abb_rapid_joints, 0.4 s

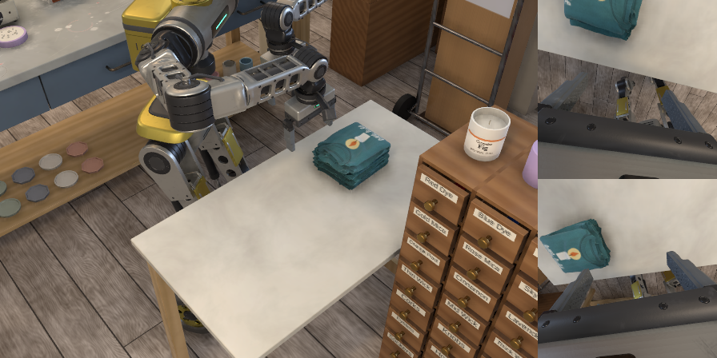R joints 118 52 -113 115 -70 77 90, 393 -186 240, -1 13 -99, -54 -83 -11, 110. L joints 97 7 -85 116 -87 97 -105, 298 -29 240, 13 4 -99, -54 -83 -10, 110. Torso joints 438. Base. Camera 643 -1244 1139, -23 68 -70, 95 30 -2
T_ROB_R: MoveAbsJ [117.7,52.4,-112.5,114.8,-70.4,77.0,90.4], vmax, fine, tool0;
T_ROB_R: g_MoveTo 110.0;
T_ROB_L: MoveAbsJ [97.4,7.4,-84.7,115.5,-86.9,96.9,-105.0], vmax, fine, tool0;
T_ROB_L: g_MoveTo 109.9;
Set_torso [437.8];
Set_base [0.0,0.0,0.0];

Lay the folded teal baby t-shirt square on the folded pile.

T_ROB_R: MoveAbsJ [119.2,52.6,-113.8,115.2,-69.6,76.9,90.0], vmax, fine, tool0;
T_ROB_L: MoveAbsJ [97.4,7.7,-84.3,115.8,-86.3,97.1,-105.0], vmax, fine, tool0;
